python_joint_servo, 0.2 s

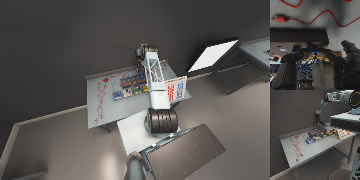R joints 21 79 8 52 -15 79 88, 760 -253 937, -49 3 -87, -13 -99 4, 19, tips 0 -20 175, 30 94 176, 0 22 178, -30 95 176. Torso joints 749. Camera 2 177 1886, 49 -21 -85, -40 -92 0
arm.servo_j([0.364, 1.379, 0.142, 0.903, -0.261, 1.380, 1.531])
arm.gripper.move(0.019)
arm.move_thumb(0.000, -0.020, 0.175)
arm.move_index(0.030, 0.094, 0.176)
arm.move_middle(0.000, 0.022, 0.178)
arm.move_ring(-0.030, 0.095, 0.176)
torso.move(0.749)

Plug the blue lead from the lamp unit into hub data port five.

arm.servo_j([0.365, 1.394, 0.141, 0.893, -0.259, 1.376, 1.529])
arm.gripper.move(0.004)
arm.move_thumb(0.000, -0.003, 0.168)
arm.move_index(0.030, 0.094, 0.177)
arm.move_middle(0.000, -0.007, 0.165)
arm.move_ring(-0.030, 0.094, 0.176)
